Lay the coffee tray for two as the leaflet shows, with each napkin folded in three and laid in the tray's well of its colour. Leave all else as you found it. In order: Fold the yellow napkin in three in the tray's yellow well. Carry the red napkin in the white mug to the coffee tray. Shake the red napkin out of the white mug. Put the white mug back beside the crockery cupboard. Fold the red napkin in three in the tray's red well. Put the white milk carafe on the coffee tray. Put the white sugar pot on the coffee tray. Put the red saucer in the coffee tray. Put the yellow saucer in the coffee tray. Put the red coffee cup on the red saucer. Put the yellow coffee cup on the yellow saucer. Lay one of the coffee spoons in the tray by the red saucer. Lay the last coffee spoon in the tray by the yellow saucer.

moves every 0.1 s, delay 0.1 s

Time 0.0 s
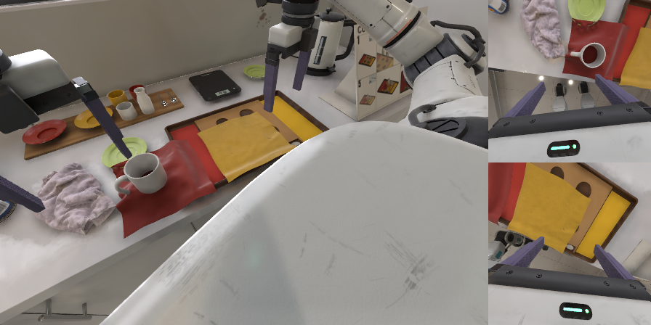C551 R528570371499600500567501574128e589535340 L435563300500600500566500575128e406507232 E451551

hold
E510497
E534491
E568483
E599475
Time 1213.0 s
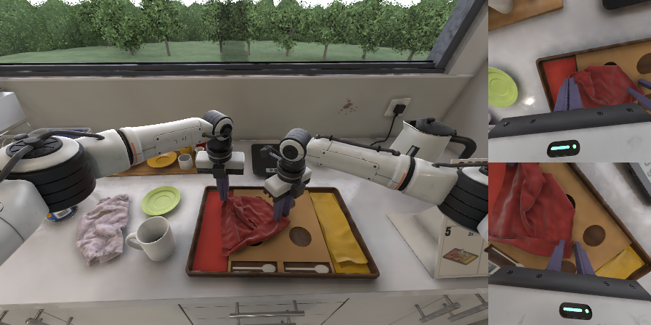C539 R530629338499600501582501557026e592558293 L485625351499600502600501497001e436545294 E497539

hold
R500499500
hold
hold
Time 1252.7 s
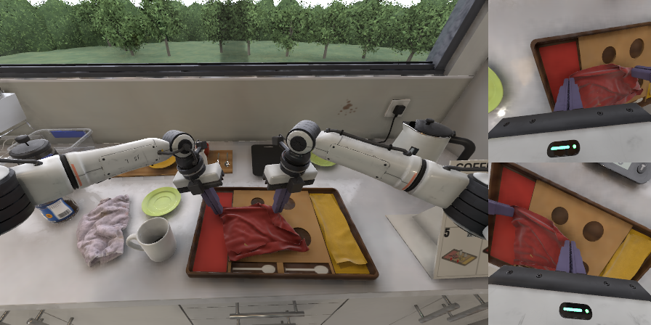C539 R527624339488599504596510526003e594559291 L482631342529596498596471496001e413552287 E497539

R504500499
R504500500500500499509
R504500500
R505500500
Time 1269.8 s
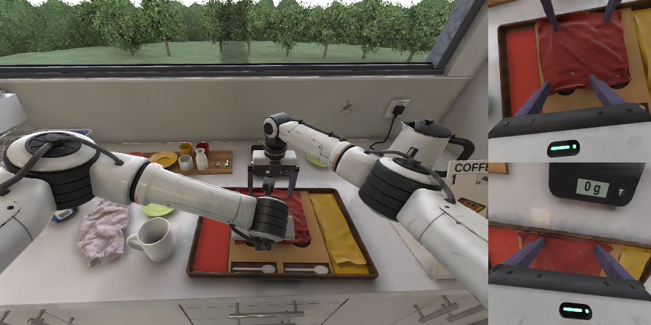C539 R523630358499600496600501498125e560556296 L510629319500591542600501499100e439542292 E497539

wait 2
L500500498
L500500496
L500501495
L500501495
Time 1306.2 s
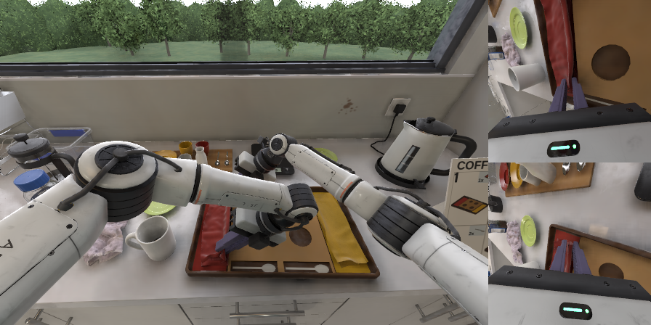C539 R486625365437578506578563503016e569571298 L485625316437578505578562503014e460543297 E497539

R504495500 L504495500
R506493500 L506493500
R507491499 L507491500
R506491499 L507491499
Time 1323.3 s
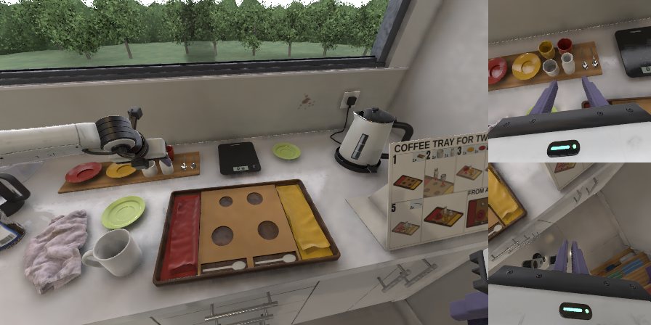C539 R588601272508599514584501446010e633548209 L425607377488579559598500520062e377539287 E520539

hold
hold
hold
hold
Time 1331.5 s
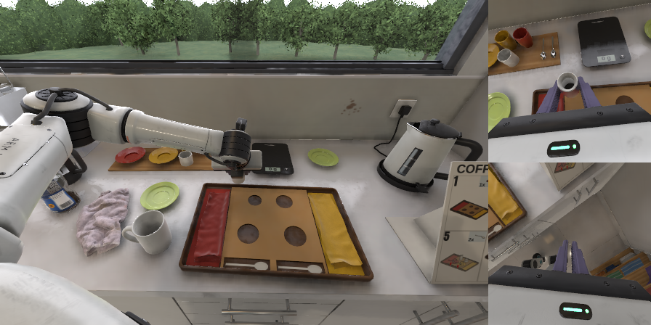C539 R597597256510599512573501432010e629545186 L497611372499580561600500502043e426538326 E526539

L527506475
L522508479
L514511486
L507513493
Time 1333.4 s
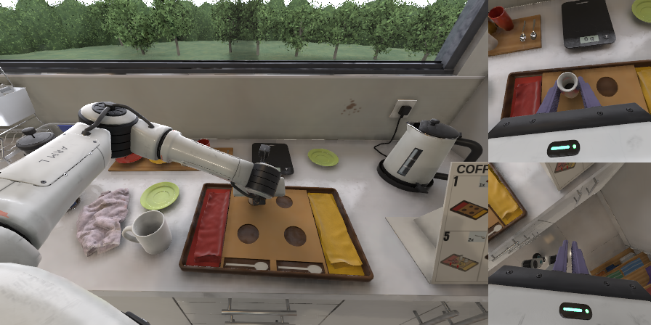C539 R597597256510599512573501432010e629545186 L508622362499580560600500502043e438544328 E526539

L500502500
L500502500
L500502500
L500502500
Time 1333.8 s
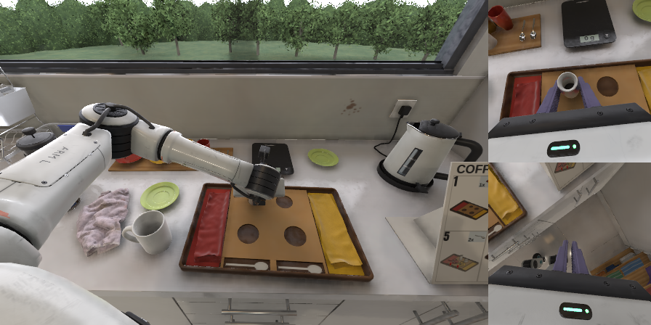C539 R597597256510599512573501432010e629545186 L508623362499580560600500502043e438545328 E526539

L500502500
L500502500
L500503500
L500500500
hold
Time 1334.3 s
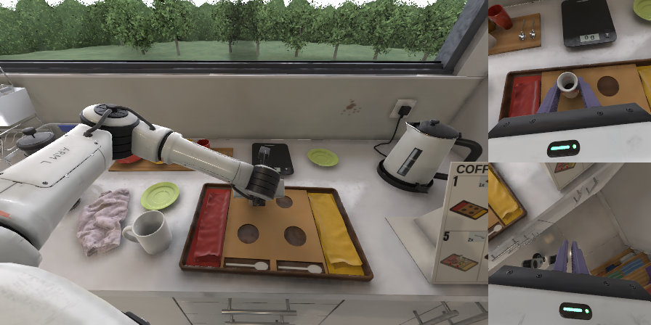C539 R597597256510599512573501432010e629545186 L508623362499580560600500502043e438545328 E526539

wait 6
L500501501
hold
L500501501
hold
L500501502
hold
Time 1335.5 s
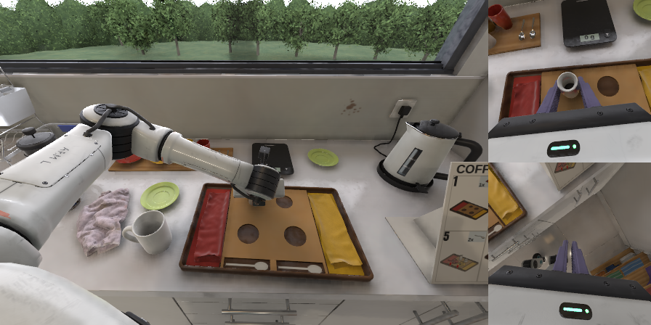C539 R597597256510599512573501432010e629545186 L508623362499580560600500502043e438545328 E526539

hold
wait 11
L499500501
hold
L500501501
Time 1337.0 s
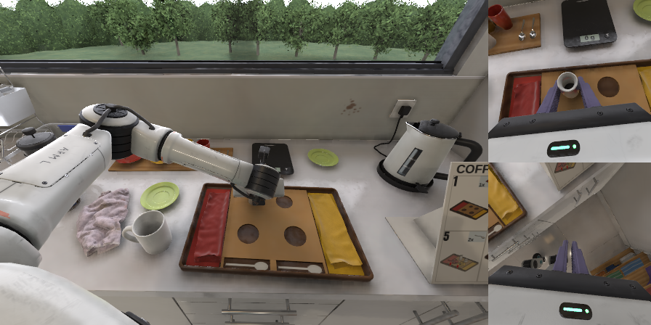C539 R597597256510599512573501432010e629545186 L508623362499580560600500502043e438545328 E526539

L500501501
hold
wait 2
L500500500
L500501500
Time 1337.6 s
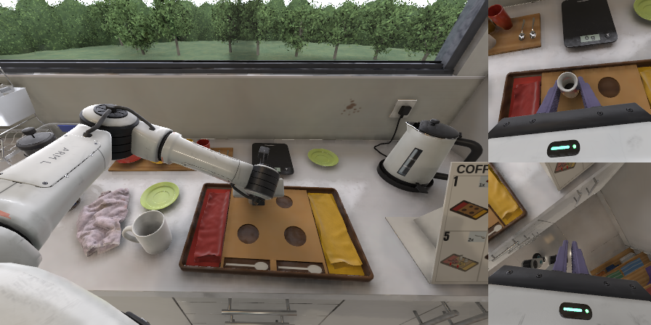C539 R597597256510599512573501432010e629545186 L508624363499580560600500502043e438545328 E526539

L500502500
hold
L500501500
L500501500
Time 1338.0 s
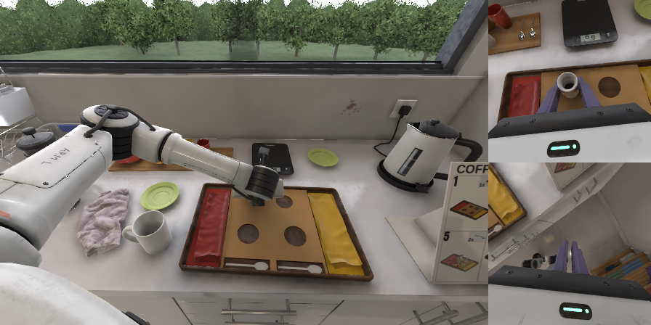C539 R597597256510599512573501432010e629545186 L508625363499580560600500502043e438545328 E526539

L500501500
L501501500
L500501500
L500502500
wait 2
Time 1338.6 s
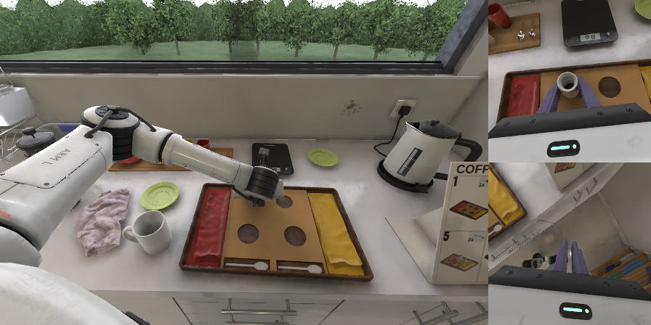C539 R597597256510599512573501432010e629545186 L508625363499580560600500502043e438546328 E526539

L500500500
hold
hold
hold
L500500500500500500517
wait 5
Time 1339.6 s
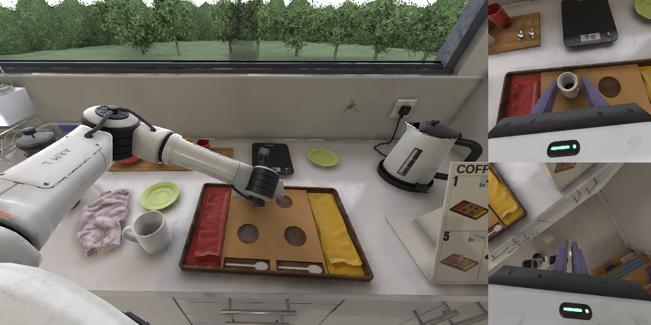C539 R597597256510599512573501432010e629545186 L508625363499580560600500502060e438546328 E526539

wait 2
L500497499
L500493498
L500486497
L500480495
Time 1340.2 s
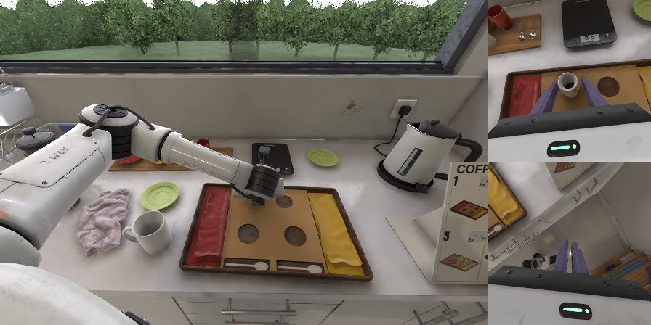C539 R597597256510599512573501432010e629545186 L508622362499580561600500502060e438544328 E526539

L499476495
L498474496500500500506
L495472498
L492471502
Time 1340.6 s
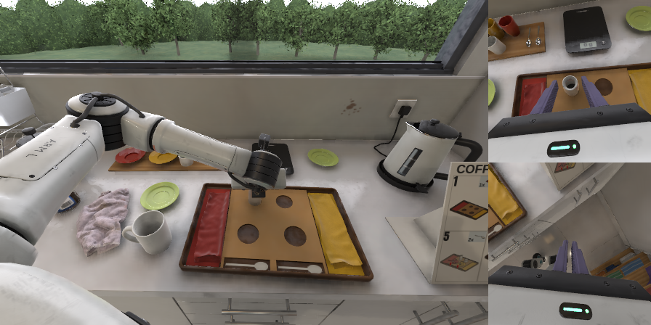C539 R597597256510599512573501432010e629545186 L507610360499580560600500502060e435538328 E526539

L486473507500499500500
L479478511500499500497
L470487518500498500500
L463496523500497500500
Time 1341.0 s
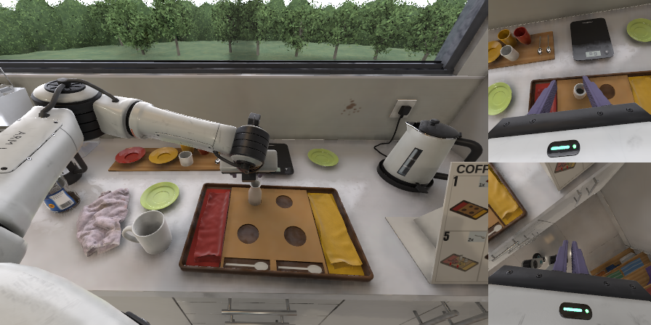C539 R597597256510599512573501432010e629545186 L498601365498580560600500503066e425534326 E526539

L459500526500497500507
L459500527500498500500
L459500526500498500500
L459500525500497500500
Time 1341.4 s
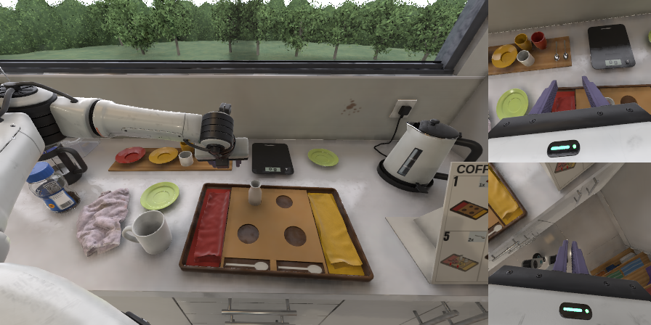C539 R597597256510599512573501432010e629545186 L480601376496580560600500507063e409535320 E526539

L459500525501497500500
L459500525501497501500
L459501525500497501500
L460501525500498500500e482499487
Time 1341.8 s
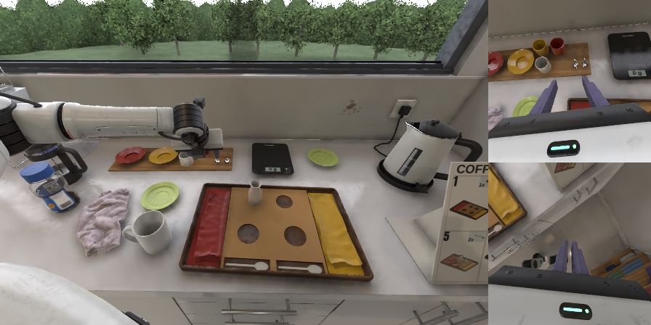C539 R597597256510599512573501432010e629545186 L461601387493580560599500511063e399536314 E526539

L461502525500498500500
L464504523500498500500
L472509520500498500500
L480514517
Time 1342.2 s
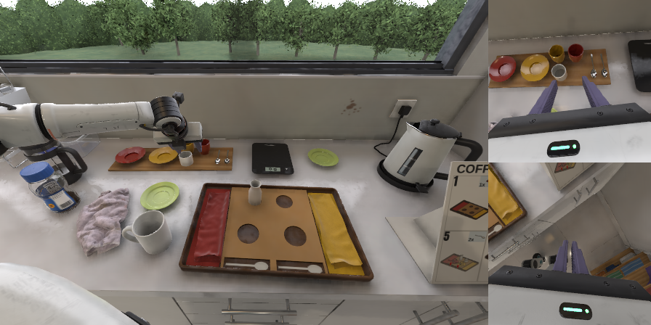C539 R597597256510599512573501432010e629545186 L446603397492580559599500514063e394537310 E526539

L485517515
L487517514
L488517513
L490516512
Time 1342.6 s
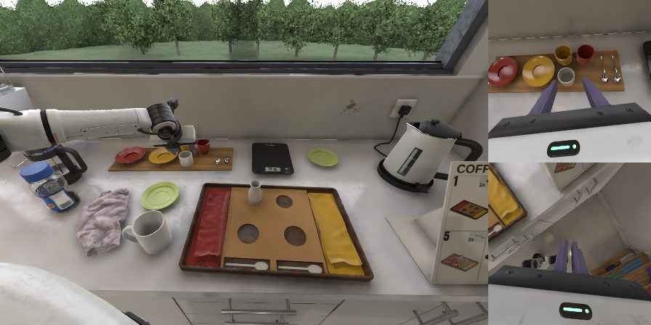C539 R597597256510599512573501432010e629545186 L440610403491580559599500514063e394539310 E526539

L492512509
L495507506
hold
hold
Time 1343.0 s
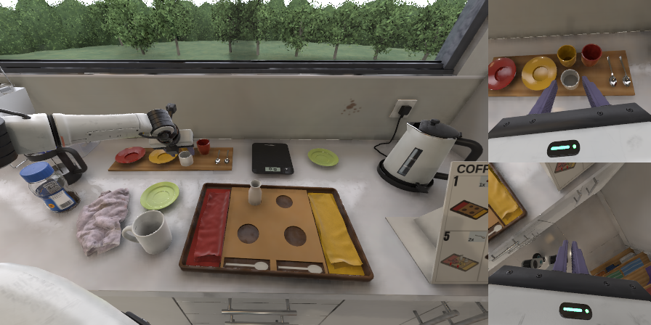C539 R597597256510599512573501432010e629545186 L437614406491580560599500514063e395540311 E526539

L500500500
hold
L500500500500500500497
L500501501
L500503503500499500500
L500504504500498500500
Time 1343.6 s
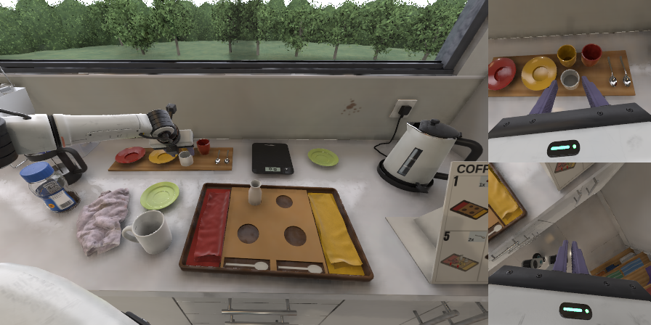C539 R597597256510599512573501432010e629545186 L437615407491580560599500514060e395540312 E526539

L500504504500498500500
L500504504500498500500
L500504504501498500500
L499504504
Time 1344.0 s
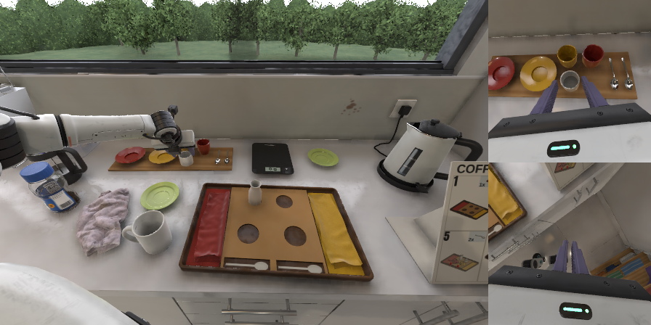C539 R597597256510599512573501432010e629545186 L437616409489580559598500518060e397541313 E526539

L499504503500499500500
L500504503
L500504504
L499504504
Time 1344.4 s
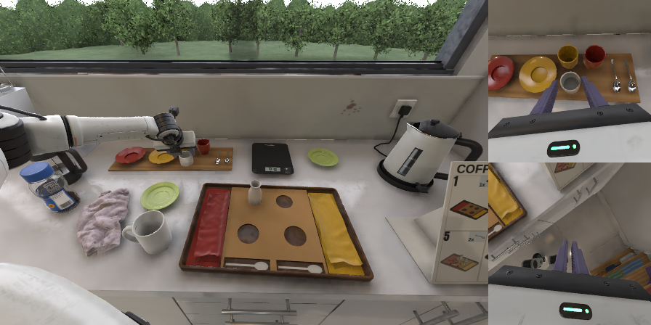C539 R597597256510599512573501432010e629545186 L437618410489580560598500519060e399541314 E526539

L499505503
L499505503
L500504503
L500504503
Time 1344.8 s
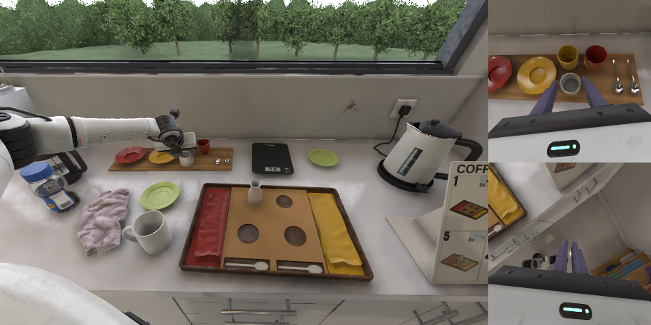C539 R597597256510599512573501432010e629545186 L437620412489580560598500519060e400542315 E526539

L499504503
L499505503
L500504503
L500504503
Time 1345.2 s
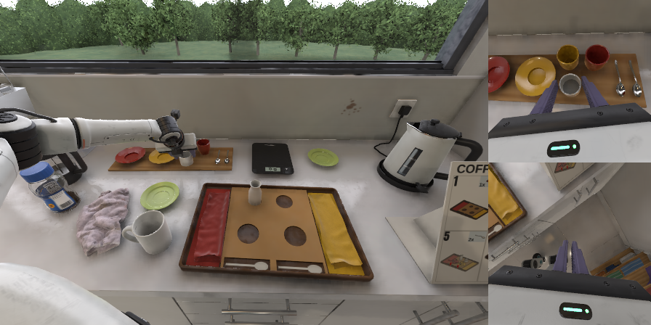C539 R597597256510599512573501432010e629545186 L436622413489580560598500519060e401543316 E526539

L500502502
hold
hold
L500500500500500500494
hold
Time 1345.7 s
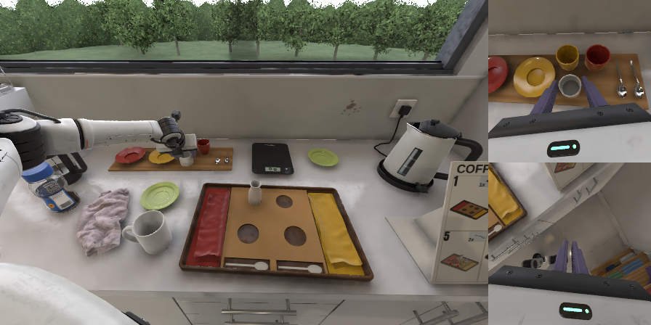C539 R597597256510599512573501432010e629545186 L436623414489580560598500519060e402543316 E526539

hold
L500500500500500500494
hold
hold
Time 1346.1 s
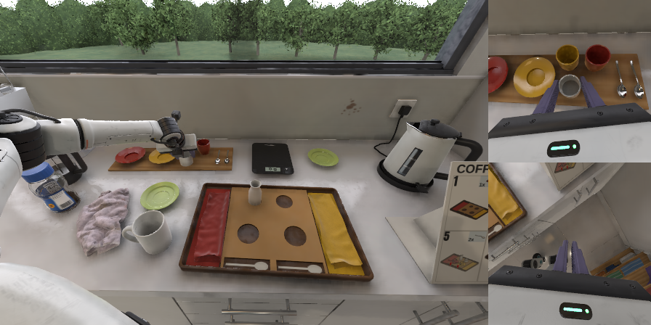C539 R597597256510599512573501432010e629545186 L436623414489580560598500519053e402543316 E526539

hold
L500500500500500500494
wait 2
L500497500
L500493499
L500486499
L500481498
L502479497e495490497
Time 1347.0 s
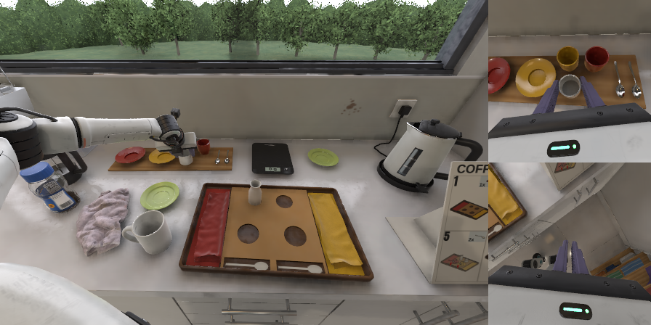C539 R597597256510599512573501432010e629545186 L436619413489579560598500519053e400542315 E526539

L506479494e497490498
L517480489500501500500e499492499
L528482484500502500500
L535484481500503500500
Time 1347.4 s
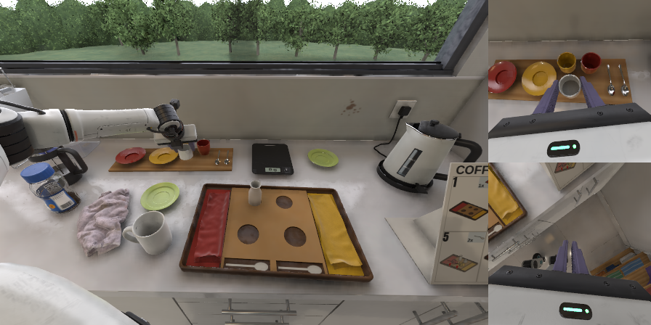C539 R597598256510599512573501432010e629545186 L442610409490579560598500518053e400539314 E526539

L538484480500503500500
L539484479500503500500
L539485479
L539485479499502500500
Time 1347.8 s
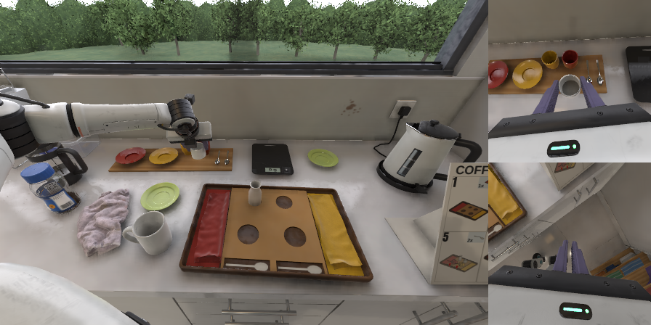C539 R597598256510599512573501432010e629545186 L458604400492579560599500513053e404537317 E526539

L540484479499503500500e518490509
L540485479500503500500e520489509
L540486479500503500500
L540491478
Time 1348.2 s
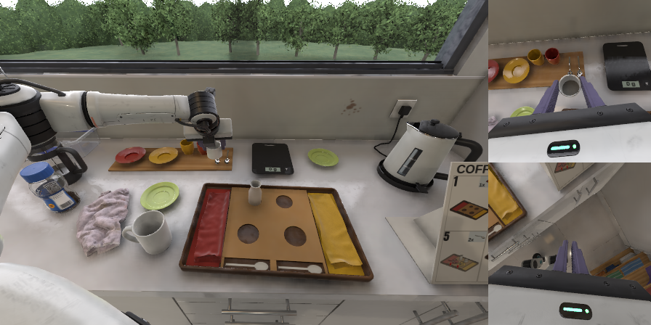C539 R597597256510599512573501432010e629545186 L476596391494579561600500510053e412532321 E526539

L541496478500502500500
L542500478500502500500
L542501478500502500500
L541501477500502500500
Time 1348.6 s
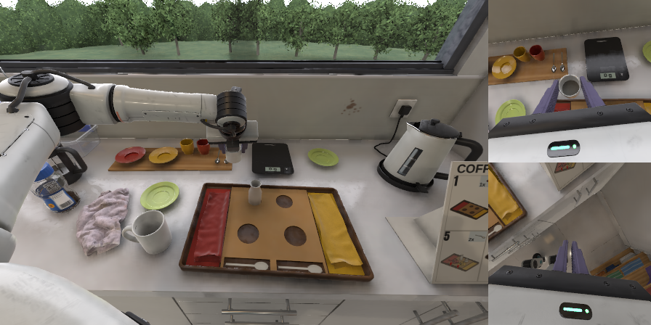C539 R597597256510599512573501432010e629545186 L495594382496579561600500507053e426531326 E526539

L541501477500502500500
L542501478500502499500
L542501478500502499500
L541501478500502500500
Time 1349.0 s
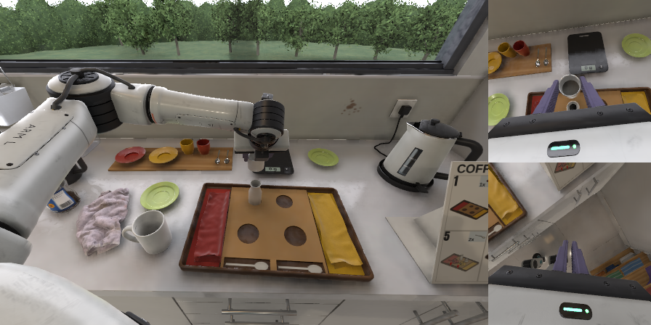C539 R597597256510599512573501432010e629545186 L513595372498579561600500504053e442531328 E526539

L539502479500502500500
L531509482
L522518486
L513525490500501500500
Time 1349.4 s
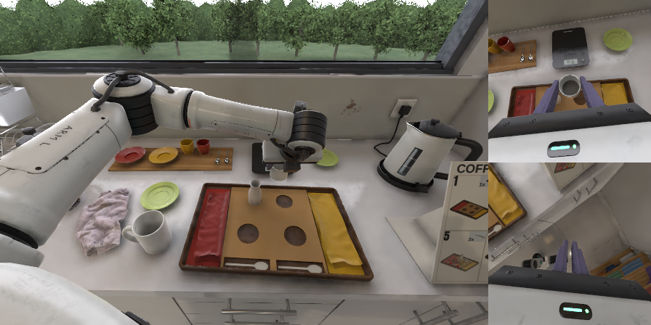C539 R597597256510599512573501432010e629545186 L528598364499579561600500502053e456533327 E526539

L508529492
L505528495
L503525496
L502520497
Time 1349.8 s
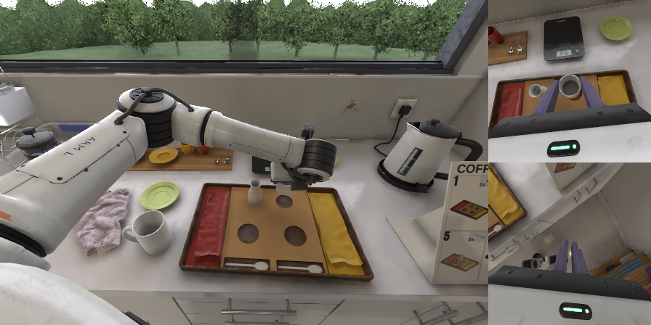C539 R597597256510599512573501432010e629545186 L532610361499579561600500502053e460539327 E526539

L501516499
L500515500
L500514500
L501510499
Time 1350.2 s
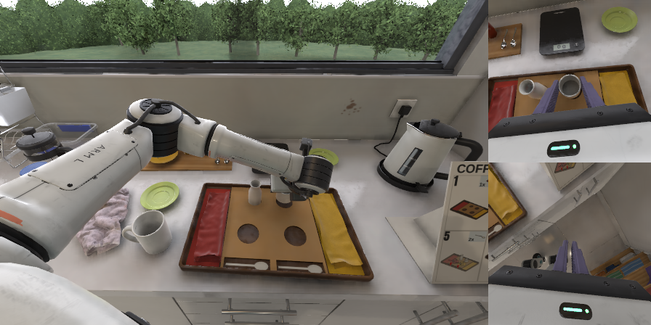C539 R597597256510599512573501432010e629545186 L532617360499579561600500502053e461543326 E526539

L501506499
L500503500
hold
hold
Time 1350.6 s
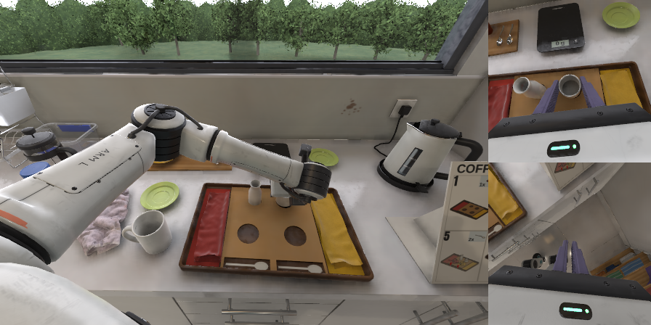C539 R597597256510599512573501432010e629545186 L532620360499579561600500501053e461544326 E526539

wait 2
L500500500
L501500500
L501501500
L501501500
L501501500
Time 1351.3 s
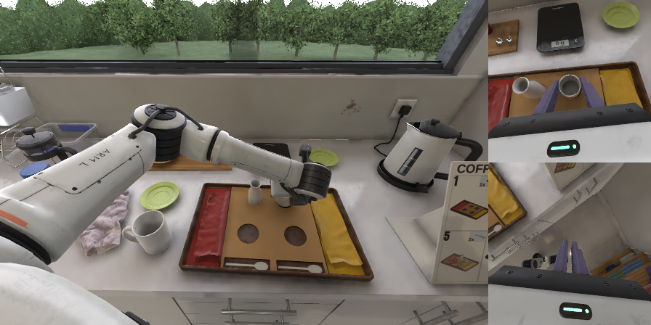C539 R597597256510599512573501432010e629545186 L533620360499580561600500501053e462544326 E526539

L501501500
L501502500
hold
L500502500
